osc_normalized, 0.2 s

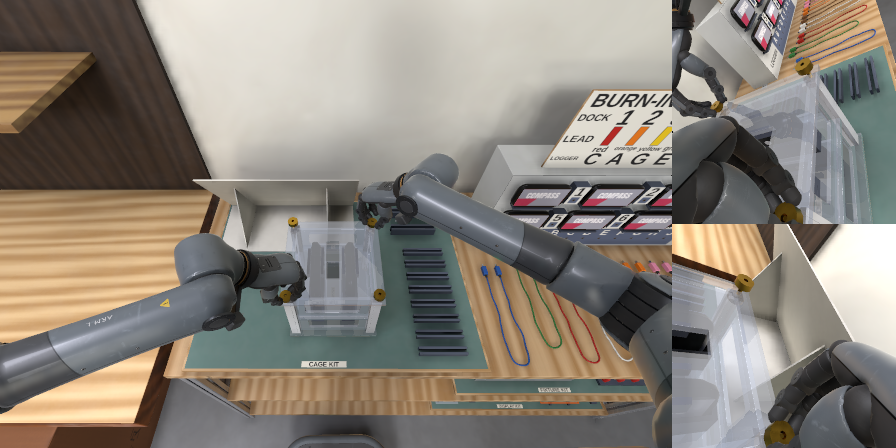R 599 -96 227, -1 0 -100, 64 77 0, 15, tips 16 31 123, 25 63 125, 6 63 125, -13 57 121. L 405 96 227, 0 1 -100, -51 86 1, 14, tips 17 -28 123, 24 -57 125, 6 -60 125, -13 -52 120. Base. Head -1 52. Camera 124 -1 816, 62 -1 -78, -1 -100 0

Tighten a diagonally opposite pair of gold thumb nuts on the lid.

[0.005, -0.005, -0.001, -0.001, -0.007, -0.601, 1.00, 0.000, 0.000, 0.000, 0.000, 0.000, 0.000, 0.000, 0.000, 0.000, 0.000, 0.000, 0.000, 0.003, 0.008, -0.001, -0.007, 0.008, -0.591, 0.99, 0.000, 0.000, 0.000, 0.000, 0.000, 0.000, 0.000, 0.000, 0.000, 0.000, 0.000, 0.000, 0.000, 0.000, 0.000, 0.000, 0.000]
